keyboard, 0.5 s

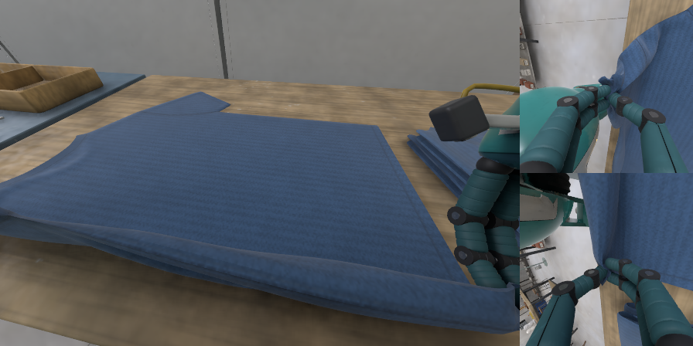R 194 151 30, -9 82 -57, 13 57 81, 0, tips 0 -7 145, 12 6 146, -12 7 146. L -296 38 76, -8 88 -46, 11 47 88, 0, tips 0 11 145, 12 -2 146, -12 -2 147. Base. Head 22 45. Camera 226, 0 71 71, 100 0 0

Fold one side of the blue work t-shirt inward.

R> d1 f6 w3 L> d1 f25 w10 e1
